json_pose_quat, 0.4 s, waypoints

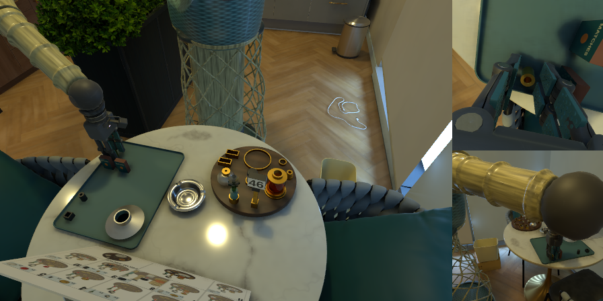R 471 -488 784, 0 0 -100, 88 -48 0, 29. Camera 1169 -229 1431, -68 13 -72, 22 98 -3
{"arm": {"position": [0.471, -0.488, 0.784], "rotation": [0.000, 0.860, 0.511, -0.002], "gripper": 0.029}}

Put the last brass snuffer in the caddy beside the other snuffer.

{"arm": {"rotation": [0.000, 0.857, 0.515, -0.002], "gripper": 0.009}}
